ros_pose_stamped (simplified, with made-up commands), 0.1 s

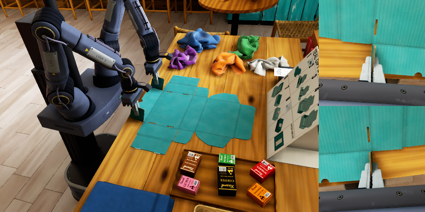R 369 -119 55, 8 0 -100, 0 -100 0, 2. L 368 130 55, 7 0 -100, 1 -100 0, 2. Base. Camera 842 -902 808, -33 71 -63, 93 35 -9
right_pose: {position: {x: 0.3693, y: -0.1193, z: 0.0551}, orientation: {x: 0.999, y: 0.002, z: 0.042, w: 0.002}}
right_gripper: {position: 0.0022}
left_pose: {position: {x: 0.3680, y: 0.1299, z: 0.0546}, orientation: {x: -0.999, y: -0.003, z: -0.033, w: 0.002}}
left_gripper: {position: 0.0023}
base: {forward: 0.0000, left: 0.0000, turn_left: 0.000}

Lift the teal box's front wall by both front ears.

right_pose: {position: {x: 0.3776, y: -0.1194, z: 0.0564}, orientation: {x: 0.999, y: 0.006, z: -0.034, w: 0.000}}
right_gripper: {position: 0.0000}
left_pose: {position: {x: 0.3762, y: 0.1288, z: 0.0558}, orientation: {x: -0.999, y: -0.007, z: 0.051, w: -0.001}}
left_gripper: {position: 0.0000}
base: {forward: 0.0001, left: 0.0001, turn_left: 0.000}
